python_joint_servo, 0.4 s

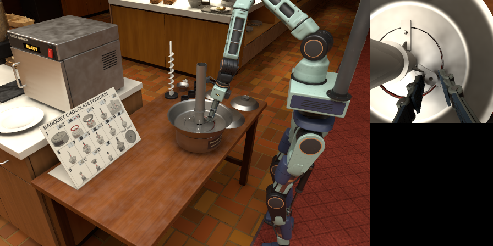R joints 16 50 29 129 68 -25 -67, 434 63 141, 22 -1 -98, -3 -100 0, 32. Torso joints 454. Base. Camera 151 1313 923, 27 -80 -54, -95 -33 1
arm.servo_j([0.284, 0.881, 0.509, 2.254, 1.194, -0.430, -1.170])
arm.gripper.move(0.032)
torso.move(0.454)
base.move(0.000, 0.000, 0.000)

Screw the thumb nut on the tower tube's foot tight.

arm.servo_j([0.281, 0.862, 0.460, 2.258, 1.114, -0.343, -1.319])
